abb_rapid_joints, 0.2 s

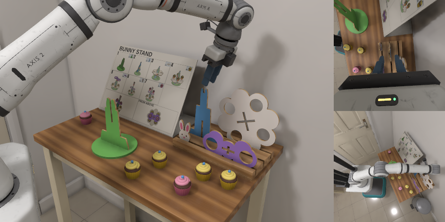R joints -3 49 55 19 83 66, 723 104 245, -14 31 -94, 92 40 0, 30. Torso joints 505. Base. Camera 209 -640 553, 40 81 -42, 90 -44 0
MoveAbsJ [-2.9,48.9,55.4,18.6,83.5,66.2], vmax, fine, tool0;
g_MoveTo 30.2;
Set_torso [505.0];
Set_base [0.0,0.0,0.0];

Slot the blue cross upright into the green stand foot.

MoveAbsJ [-3.2,49.2,57.0,18.8,81.5,65.9], vmax, fine, tool0;
Set_base [-0.2,0.0,0.0];
